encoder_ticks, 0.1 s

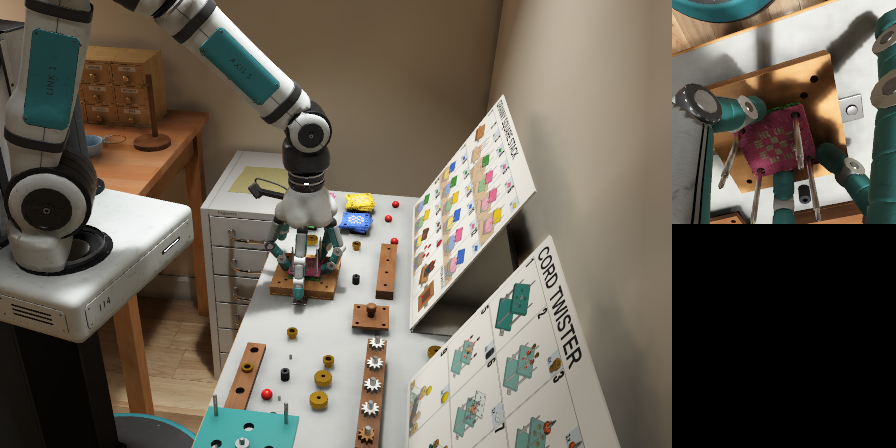R joints -33 7 129 0 43 0, 388 212 35, 0 0 -100, 85 53 0, 54, tips 0 -35 146, 95 -30 143, 21 28 147, -21 29 147, -89 -29 145. Torso joints 539. Base. Camera 748 -686 658, -28 82 -49, 94 34 3
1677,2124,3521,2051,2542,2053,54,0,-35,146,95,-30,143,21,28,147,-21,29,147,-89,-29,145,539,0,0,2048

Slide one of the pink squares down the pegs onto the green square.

1677,2124,3522,2051,2542,2053,40,0,-32,145,94,-30,143,19,27,146,-19,25,146,-89,-29,145,539,0,0,2048
